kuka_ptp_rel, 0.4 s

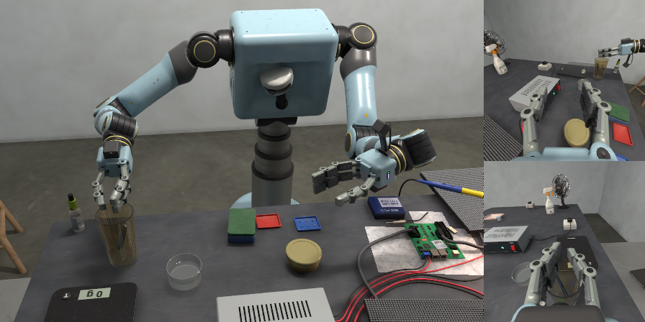R joints 20 58 111 32 -39 29, 643 -460 172, 97 -1 -23, -1 -100 0, 12. L joints 58 -8 76 63 -76 123, 700 -31 207, 36 -92 -15, -93 -36 -9, 60. Torso joints 247. Camera 1334 -270 696, -84 9 -54, 11 99 0

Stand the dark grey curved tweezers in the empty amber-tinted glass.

R: PTP_REL {A1 -2.11, A2 19.24, A3 6.61, A4 2.71, A5 0.56, A6 18.03}
R: GRIP(49.7)
